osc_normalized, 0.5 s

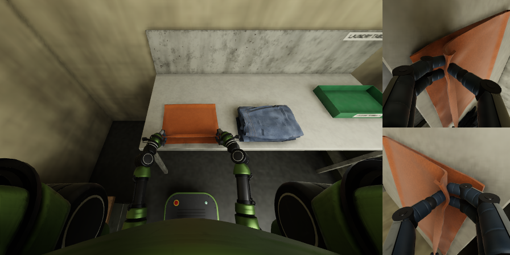R 502 -173 44, 62 22 -75, -71 -25 -66, 0, tips 0 -8 143, 12 9 145, -12 9 145. L 494 174 45, 63 -17 -76, 73 -19 65, 1, tips 0 10 143, 12 -8 144, -12 -9 144. Base. Head 0 57. Camera 101 0 772, 54 0 -84, 0 -100 0

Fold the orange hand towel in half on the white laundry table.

[-0.018, 0.000, -0.039, 0.004, 0.013, -0.001, 1.00, 0.000, 0.000, 0.000, 0.000, 0.000, 0.000, 0.000, 0.000, 0.000, -0.013, -0.002, -0.051, 0.015, 0.017, 0.000, 1.00, 0.000, 0.000, 0.000, 0.000, 0.000, 0.000, 0.000, 0.000, 0.000, 0.000, 0.000, 0.000, 0.000, 0.000]
